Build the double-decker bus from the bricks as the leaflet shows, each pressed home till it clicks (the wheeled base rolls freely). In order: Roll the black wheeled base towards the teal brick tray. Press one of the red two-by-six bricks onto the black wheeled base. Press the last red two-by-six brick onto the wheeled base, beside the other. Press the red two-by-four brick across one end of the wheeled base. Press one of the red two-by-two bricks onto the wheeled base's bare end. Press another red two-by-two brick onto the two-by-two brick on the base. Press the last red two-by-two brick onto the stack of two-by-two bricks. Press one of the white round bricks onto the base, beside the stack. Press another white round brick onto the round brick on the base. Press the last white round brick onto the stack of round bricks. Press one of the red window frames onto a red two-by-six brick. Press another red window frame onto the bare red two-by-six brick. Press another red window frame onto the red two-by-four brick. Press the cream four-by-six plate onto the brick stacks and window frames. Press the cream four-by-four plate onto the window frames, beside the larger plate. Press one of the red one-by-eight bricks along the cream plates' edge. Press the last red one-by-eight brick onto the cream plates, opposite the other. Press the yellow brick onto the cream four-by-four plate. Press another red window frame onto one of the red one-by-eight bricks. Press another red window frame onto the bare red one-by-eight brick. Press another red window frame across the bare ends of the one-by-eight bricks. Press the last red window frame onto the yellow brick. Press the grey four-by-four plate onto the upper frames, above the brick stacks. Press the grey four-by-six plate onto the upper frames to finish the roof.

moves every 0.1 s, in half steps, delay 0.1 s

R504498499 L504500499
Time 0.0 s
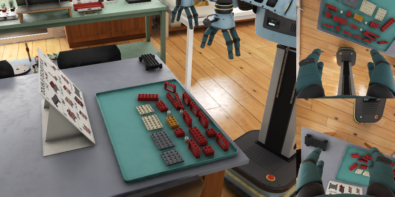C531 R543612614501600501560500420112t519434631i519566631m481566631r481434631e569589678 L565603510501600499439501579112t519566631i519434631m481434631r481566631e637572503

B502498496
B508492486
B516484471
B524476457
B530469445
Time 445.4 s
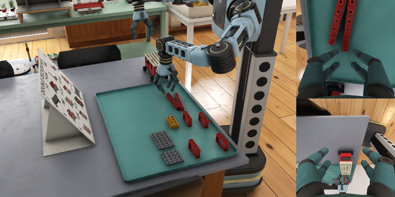C531 R491646668511594469595499530080t519452631i519548631m481548631r481452631e547608728 L518674564501600501411501454027t519521631i519478631m481478631r481521631e566610504

L504502500t500499500i500502500m500502500r500498500
L507508499500502500500
L507512499
L505516498
L503518499
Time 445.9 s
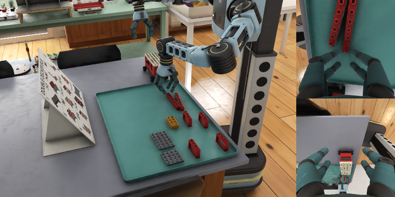C531 R491646668511594469595499530080t519452631i519548631m481548631r481452631e547608728 L519675564501600501411501455022t519519631i519480631m481480631r481519631e566610504

L503520499
L503516499
L503510499
hold
hold
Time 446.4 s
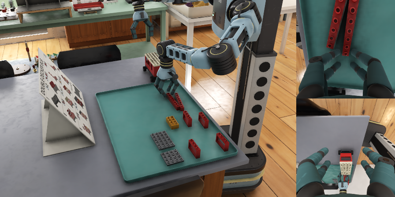C531 R491646668511594469595499530080t519452631i519548631m481548631r481452631e547608728 L519678564501600501411501455022t519519631i519480631m481480631r481519631e566611504

hold
Lt500495500i500505500m500505500r500494500
hold
Lt500495500i500505500m500505500r500494500
Lt500495500i500505500m500505500r500494500
Lt500499500i500501500m500505500r500494500
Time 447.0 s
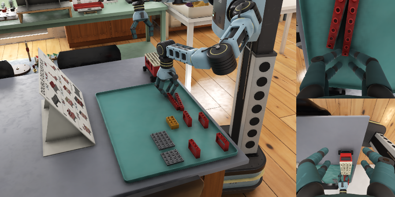C531 R491646668511594469595499530080t519452631i519548631m481548631r481452631e547608728 L519679564501600501411501455014t519514631i519484631m481485631r481514631e566611504

Lm500505500r500494500
Lm500505500r500494500
Lm500505500r500495500
Lm500505500
Lt500497499i500504499m500502499r500497499
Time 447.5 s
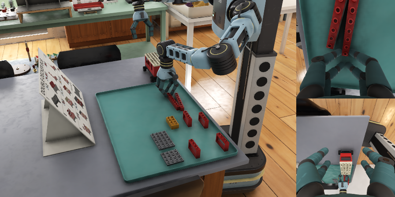C531 R491646668511594469595499530080t519452631i519548631m481548631r481452631e547608728 L519679564501600501411501455014t519514632i519484632m481491631r481506632e566611504

Lt500493497i500510496m500508496r500491495
Lt500489496i500516494m500513493r500485492
Lt500489495i500518492m500515492r500484491
hold
hold
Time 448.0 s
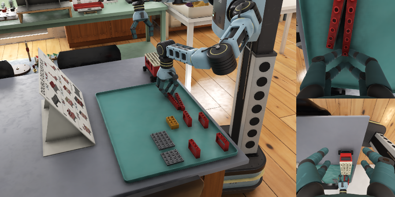C531 R491646668511594469595499530080t519452631i519548631m481548631r481452631e547608728 L519679564501600501411501455010t519512631i519486631m481493630r481504631e566611504

L498500499500502500500t500490496
L495500498500504500500
L489500495502508501500
L486498496502510501500
L485498495500510500500
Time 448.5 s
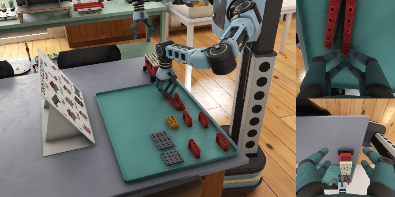C531 R491646668511594469595499530080t519452631i519548631m481548631r481452631e547608728 L518679563501600501410501457010t519512630i519486631m481493630r481504630e566611504

L485498495499510502500
L485500495499510502500
L488500497499510502500
L493500497500506500500
hold
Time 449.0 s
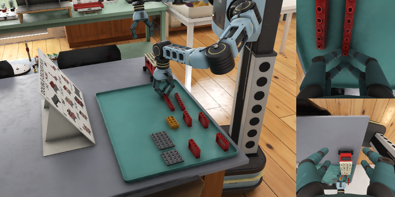C531 R491646668511594469595499530080t519452631i519548631m481548631r481452631e547608728 L514679563501600501407501464010t519512630i519486631m481493630r481504630e565611505

hold
hold
Lt500493498i500513495m500511495r500489495
Lt500498499i500505498m500504498r500496498
Lt500501500i500499500m500499500r500501500
Lt500503500i500497500m500497500r500503500
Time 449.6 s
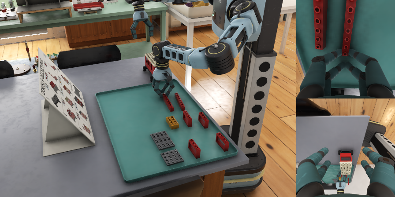C531 R491646668511594469595499530080t519452631i519548631m481548631r481452631e547608728 L514679562501600501407501464012t519513631i519485631m481493631r481505631e565611505

Lt500505500i500495500m500495500r500505500
Lt500512500i500488500m500486500r500516500
Lt500509500i500492500
Lt500504500i500496500r500512500
Li500501500m500495500r500506500
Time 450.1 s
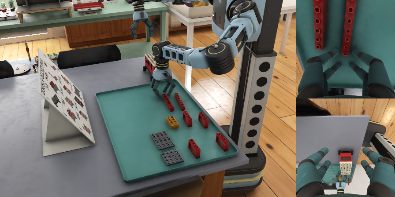C531 R491646668511594469595499530080t519452631i519548631m481548631r481452631e547608728 L514679562501600501407501464032t519524631i519476631m481480631r481519631e565611505

Lr500503500
hold
hold
L505498494500506500500
L508498486500514500500
L513498475501518503500
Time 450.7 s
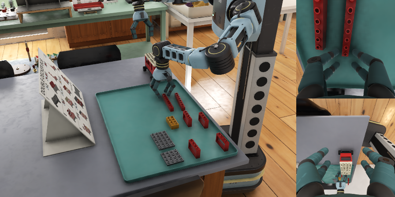C531 R491646668511594469595499530080t519452631i519548631m481548631r481452631e547608728 L514679562501600501406501466029t519523631i519477631m481477631r481523631e565611505

L516498465501516503500
L518498455
L519498449500506500500
L518500445
L517500444
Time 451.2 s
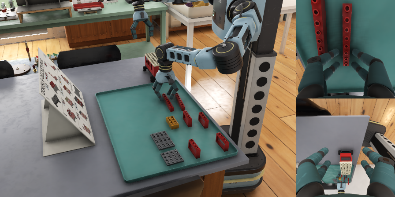C531 R491646668511594469595499530080t519452631i519548631m481548631r481452631e547608728 L517678554500600501403500474029t519523631i519477631m481477631r481523631e571609501

L515500447
L512500453
L510500467
hold
hold
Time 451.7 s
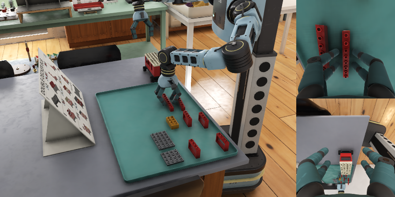C531 R491646668511594469595499530080t519452631i519548631m481548631r481452631e547608728 L519679545500600501403500474029t519523631i519477631m481477631r481523631e578606497

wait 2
L500498500
L497498501t500496500i500505500m500505500r500495500
hold
Lt500496500i500506500r500495500
Lt500496500i500506500m500505500r500495500
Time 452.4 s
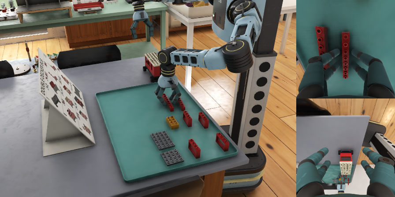C531 R491646668511594469595499530080t519452631i519548631m481548631r481452631e547608728 L519679545500600501403501474024t519520631i519480631m481480631r481520631e578605497

Lt500496500i500506500m500505500r500495500
Lt500496500i500506500r500495500
Lt500496500i500506500m500505500r500495500
Lt499500500i500501500m500501500r500499500
Lt500491496i500515493m500514494r500486493
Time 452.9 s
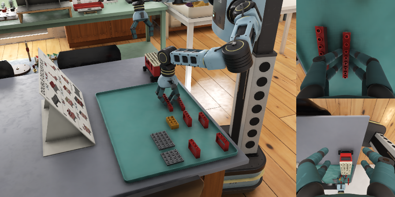C531 R491646668511594469595499530080t519452631i519548631m481548631r481452631e547608728 L519678545500600501403500474012t519515631i519486632m481485631r481515632e578605497

Lt500482492i500528484m500527486r500473485
Lt500476487i500536476m500535477r500464477
Lr500466478
hold
Lt500479489
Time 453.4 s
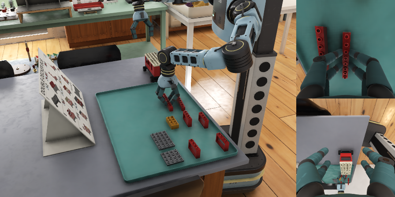C531 R491646668511594469595499530080t519452631i519548631m481548631r481452631e547608728 L519679545500600501403501474009t518513630i519488631m481487630r481512630e578605497

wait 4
L500478500
L500452500
L503418499
L504394502
L501386518500498500500e490468498
L494390541
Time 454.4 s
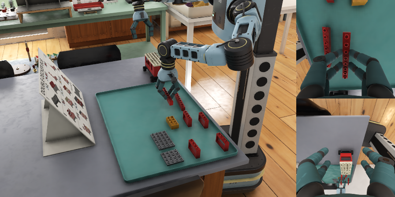C531 R491646668511594469595499530080t519452631i519548631m481548631r481452631e547608728 L519668545500600501403500474009t518513630i519488631m481487630r481512630e579602496

L485412572501496498500
L478436598
L472458615501496498500
L471472623501496498500
L471478627502496501500
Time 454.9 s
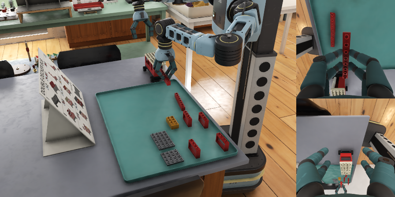C531 R491646668511594469595499530080t519452631i519548631m481548631r481452631e547608728 L516652558500600501404501472009t518513630i519488631m481487630r481512630e568600501

L470482629502496501500
L469482631502496501500e410502591
L472482630502496501500
L473480628502496501500
L473480628
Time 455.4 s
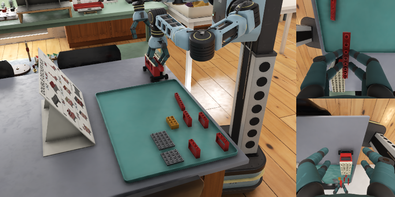C531 R491646668511594469595499530080t519452631i519548631m481548631r481452631e547607728 L509648584501600502405501469009t518513630i519488631m481487630r481512630e548602518

L473484628504496502500
L474492626
L478512606
L483532580
L488544545
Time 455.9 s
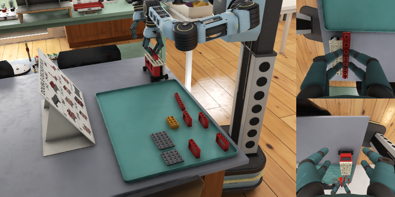C531 R491646669511594469595499530080t519452631i519548631m481548631r481452631e547607728 L503646610501600502406502467009t518513630i519488631m481487630r481512630e536601540

L495544520
L498532504
hold
hold
hold
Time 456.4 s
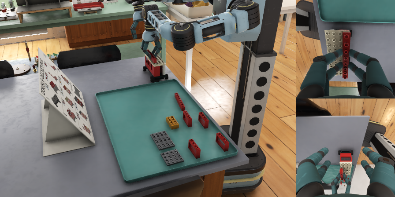C531 R491646668511594469595499530080t519452631i519548631m481548631r481452631e547607728 L502653616501600503406502467009t518513630i519488631m481487630r481512630e536604545

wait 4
L502498496
hold
hold
L503498497
hold
Lt501480490i499535476m499534478r499467479
hold
L502502496499500497500
L502504496501500494500
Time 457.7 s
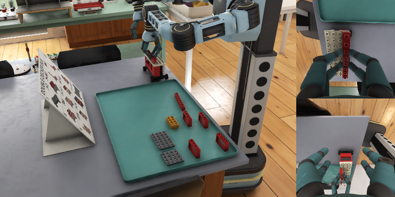C531 R491646669511594469595499530080t519452631i519548631m481548631r481452631e547607728 L502653616500600503406501467009t519513630i519488631m481488630r481512630e536604545

L502506496500500491500
L503506497
L503506497
L503506497
hold
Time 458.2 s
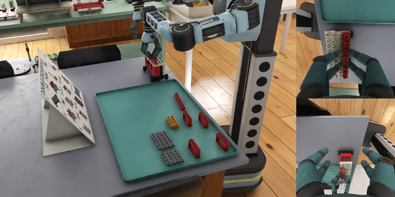C531 R491646669511594469595499530080t519452631i519548631m481548631r481452631e547607728 L502654615505600503406505467009t519513630i519488631m481488630r481512630e536604546

hold
L501500498
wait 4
L504500502
hold
hold
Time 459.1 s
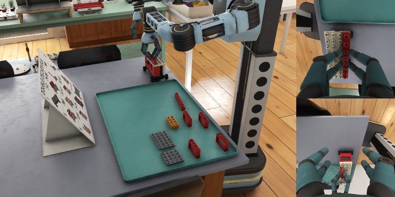C531 R491646669511594469595499530080t519452631i519548631m481548631r481452631e547607728 L502655615505600503406505467009t519513630i519488631m481488630r481512630e536605546

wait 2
L501500498
L501504498
L501506498502502501500
L503508499
L503510497
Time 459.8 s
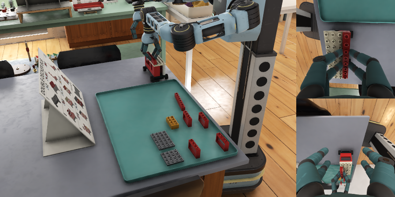C531 R491646669511594469595499530080t519452631i519548631m481548631r481452631e547607728 L502655616504600503406505468008t519513630i519488631m481488630r481512630e536605546

L503510497500500500500
L503508497
hold
L503506499
hold
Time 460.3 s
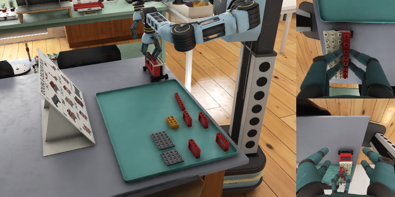C531 R491646669511594469595499530080t519452631i519548631m481548631r481452631e547607728 L502655616504600503406505468008t519513630i519488631m481488630r481513630e536605546

hold
hold
L503508499
L501512498
L501518498
L503520497
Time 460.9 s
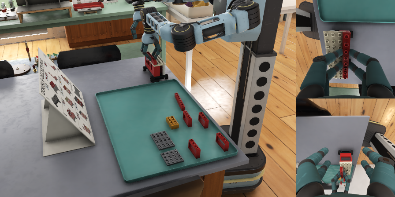C531 R491646669511594469595499530080t519452631i519548631m481548631r481452631e547607728 L502655616504600503406505468008t519513630i519488631m481488630r481512630e536605546

L503522497
Lt500479489i500534477m500533479r500466478
L502518496
L502520496
L502522496
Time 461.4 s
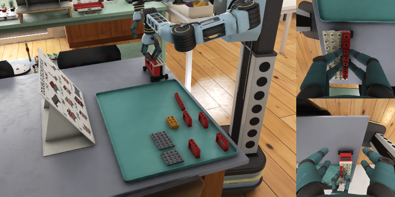C531 R491646669511594469595499530080t519452631i519548631m481548631r481452631e547607728 L502656616504600503405505468008t519513629i519488631m481488630r481512630e536605546

hold
hold
L502524496
hold
hold
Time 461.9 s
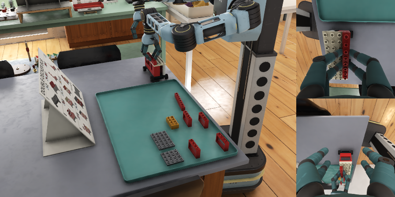C531 R491646669511594469595499530080t519452631i519548631m481548631r481452631e547607728 L502656616504600504405505468008t519513629i519488631m481488630r481512630e536606546

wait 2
L501506498
L502508496
L502506496
L502504496t500484492i500527484m500526485r500474485
L503502497t500494498i500510496m500510496r500491496
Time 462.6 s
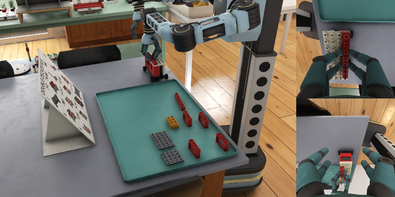C531 R491646669511594469595499530080t519452631i519548631m481548631r481452631e547607728 L502656616504600503405505468008t519513629i519488631m481487630r481512630e536605546

Lt500501500i500499500m500499500r500501500
Lt500503500i500497500m500497500r500503500
Lt500505500i500495500m500495500r500505500
Lt500508501i500492500m500493500r500508500
hold
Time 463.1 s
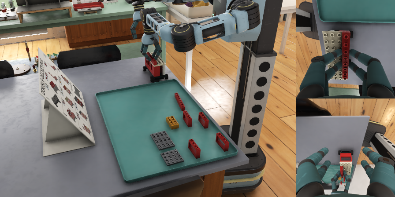C531 R491646669511594469595499530080t519452631i519548631m481548631r481452631e547607728 L502656616504600503406505468015t519516629i519485631m481484631r481515630e536605546

Lt500503501i500492500
L501500498i500497500r500502501
hold
Li500501500
hold
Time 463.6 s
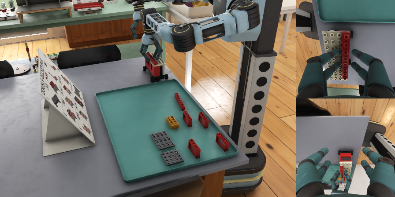C531 R491646669511594469595499530080t519452631i519548631m481548631r481452631e547607728 L502657616505600503406505468028t519522631i519477631m481478631r481522631e536605546

hold
L503476499
L505456494
L517440468
L531444435
L544468403499504502500
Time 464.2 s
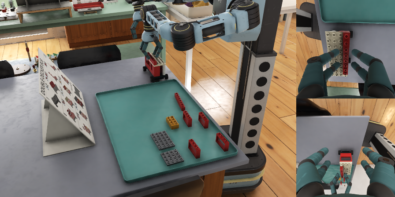C531 R491646669511594469595499530080t519452631i519548631m481548631r481452631e547607728 L502651615504600503406505468027t519521631i519478631m481478631r481522631e536603544

L553494383497506501500
L556512376497508501500
L557520374498508499500
L557524374498508499500
L559526373498508499500
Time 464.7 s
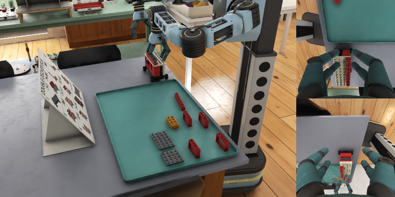C531 R491646668511594469595499530080t519452631i519548631m481548631r481452631e547607728 L511649593502600503404503471027t519521631i519478631m481478631r481522631e545603523

L559526373498508499500
L559526373497508501500
L559526373496508500500
L560528376496508500500
L561534379497508501500
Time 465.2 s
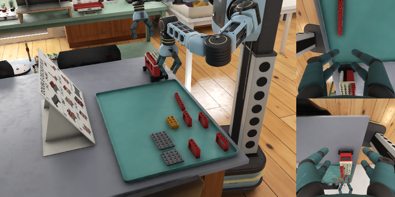C531 R491646668511594469595499530080t519452631i519548631m481548631r481452631e547607728 L523654568501600502403502476027t519521631i519478631m481478631r481522631e565602503

L558542386498506499500
L546554409498506499500
L533562436
L517560466497504501500
L509548484
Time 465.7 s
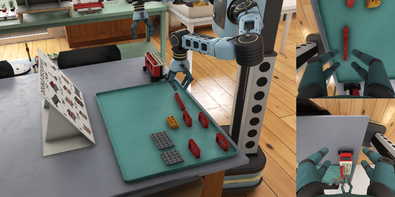C531 R491645668511594469595499530080t519452631i519548631m481548631r481452631e547607728 L533663547501600501402501481027t519521631i519478631m481478631r481522631e586598493

L504530495
hold
L502504501500500500500
hold
hold
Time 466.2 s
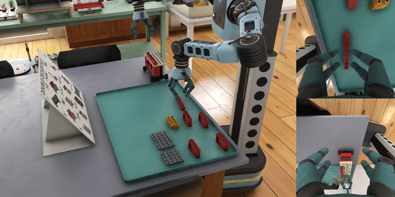C531 R491646668511594469595499530080t519452631i519548631m481548631r481452631e547607728 L534670545501600500402501482027t519521631i519478631m481478631r481522631e588599493

hold
hold
hold
L501500503
hold
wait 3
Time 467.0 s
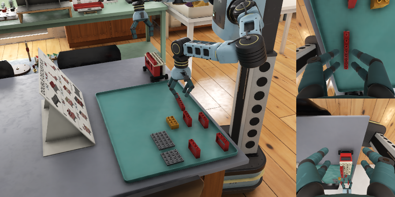C531 R491646668511594469595499530080t519452631i519548631m481548631r481452631e547607728 L534670546501600500402501482027t519521631i519478631m481478631r481522631e587599493

L501512498
L499526497
L498536499
L500538500
L500534500
L501528498
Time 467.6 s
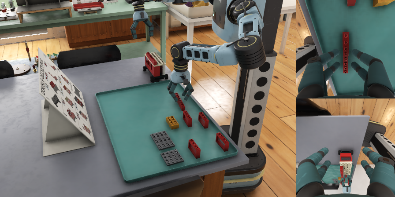C531 R491646668511594469595499530080t519452631i519548631m481548631r481452631e547607728 L533675546501600500402501482027t519521631i519478631m481478631r481522631e587601493

L501518498
hold
hold
hold
hold
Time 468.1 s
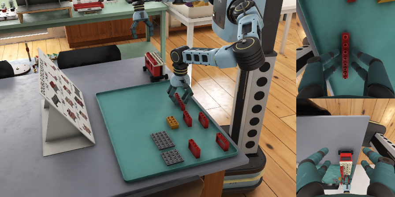C531 R491646668511594469595499530080t519452631i519548631m481548631r481452631e547607728 L533679545501600500402501482027t519521631i519478631m481478631r481522631e586602494

Lt500496500i500504500m500504500r500494499
Lr500494499
Li500504501r500495500
Lt500496500i500504500m500504500r500496500
Li500505500m500504500r500496500
Lt500496500i500505500m500504500r500495500
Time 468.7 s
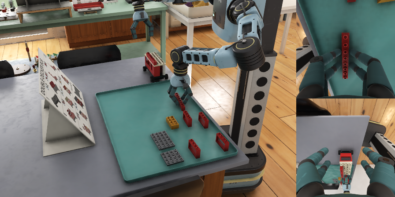C531 R491646668511594469595499530080t519452631i519548631m481548631r481452631e547607728 L533679545501600500402501482017t519516631i519483631m481483631r481516631e586602494

Lt500496500i500505500m500504500
Lt500498500i500501500m500501500r500501500
Lt500493497i500514494m500513495r500487494
Lt500484492i500527486m500526487r500474486
Lt500477487i500536477m500535478r500465477
Li500534478m500533479r500466478
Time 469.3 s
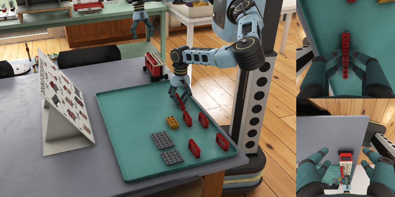C531 R491646668511594469595499530080t519452631i519548631m481548631r481452631e547607728 L533679545501600500402501482010t519513630i519487631m481486630r481513630e586602494

Lt500479489
Lt500480489r500467479
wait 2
L502478501
L502454501
L503416499
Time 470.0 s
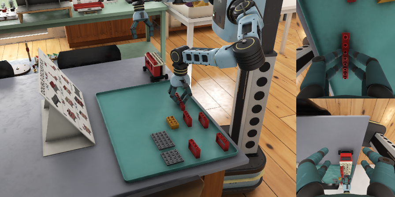C531 R491646668511594469595499530080t519452631i519548631m481548631r481452631e547607728 L533678545501600500402501482009t519512629i519487631m481487630r481512630e586602494

L505392504
L500382524500498500500
L492390551501496498500e456486509
L482414584501494498500
L472440610501494498500
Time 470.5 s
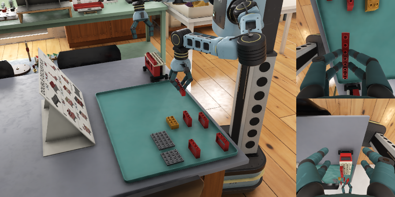C531 R491645668511594469595499530080t519452631i519548631m481548631r481452631e547607728 L533659548500600500402500481009t519512629i519487631m481487630r481512630e586597493

L467460628501494498500
L465470636501494498500
L468474635501492498500e371518586
L470476634
L471478632502492501500
